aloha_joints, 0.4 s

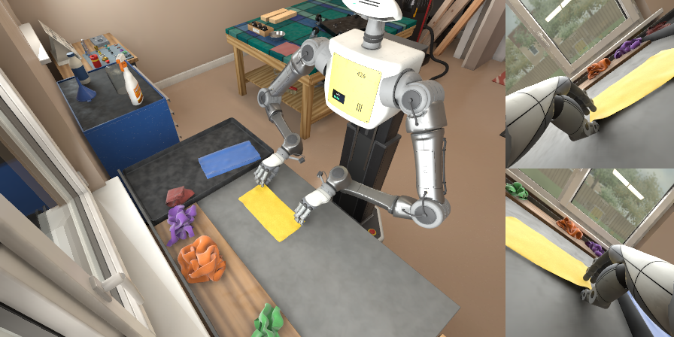R joints 12 42 -76 114 -47 -73 98, 455 -137 25, 47 1 -88, 88 0 47, 21, tips 16 32 134, 25 68 136, 7 72 135, -11 72 133. L joints 14 38 -79 114 -46 -77 97, 455 116 27, 47 1 -88, -88 -1 -47, 23, tips 15 -31 134, 25 -69 136, 7 -71 135, -11 -73 132. Torso joints 793. Base. Camera 975 611 1061, -37 -59 -72, -81 58 -7
[0.250, 0.671, -1.380, 1.986, -0.800, -1.351, 1.692, 0.22, 0.015, -0.031, 0.134, 0.025, -0.069, 0.136, 0.007, -0.071, 0.135, -0.011, -0.073, 0.132, 0.209, 0.724, -1.334, 1.995, -0.818, -1.273, 1.705, 0.20, 0.016, 0.032, 0.134, 0.025, 0.068, 0.136, 0.007, 0.072, 0.135, -0.011, 0.072, 0.133, 0.793, 0.000, 0.000, 0.000]

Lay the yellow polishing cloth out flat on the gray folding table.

[0.236, 0.728, -1.381, 2.140, -0.726, -1.417, 1.616, 0.35, 0.014, -0.024, 0.134, 0.024, -0.077, 0.135, 0.007, -0.077, 0.135, -0.011, -0.077, 0.132, 0.188, 0.784, -1.329, 2.147, -0.737, -1.331, 1.623, 0.37, 0.014, 0.023, 0.134, 0.025, 0.077, 0.136, 0.007, 0.077, 0.136, -0.011, 0.077, 0.132, 0.792, 0.000, 0.000, 0.000]
